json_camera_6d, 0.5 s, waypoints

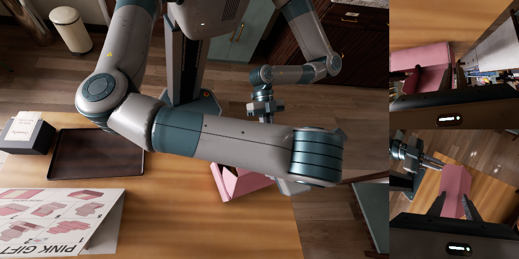R 201 94 495, 15 21 97, 30 92 -25, 52. L 286 56 669, 15 99 8, 97 -16 20, 12. Base. Camera 1482, 11 -43 -90
{"right": {"position": [0.201, 0.094, 0.495], "rotation": [0.941, -0.330, -0.073, 0.303, 0.919, -0.251], "gripper": 0.052}, "left": {"position": [0.286, 0.056, 0.669], "rotation": [-0.211, -0.045, 0.976, 0.966, -0.164, 0.202], "gripper": 0.012}, "base": [0.000, 0.000, 0.000]}

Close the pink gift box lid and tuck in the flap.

{"right": {"position": [0.198, 0.097, 0.509], "rotation": [0.941, -0.330, -0.073, 0.303, 0.920, -0.250], "gripper": 0.052}, "left": {"position": [0.286, 0.059, 0.674], "rotation": [-0.208, -0.062, 0.976, 0.966, -0.168, 0.196], "gripper": 0.012}, "base": [0.000, 0.000, 0.000]}
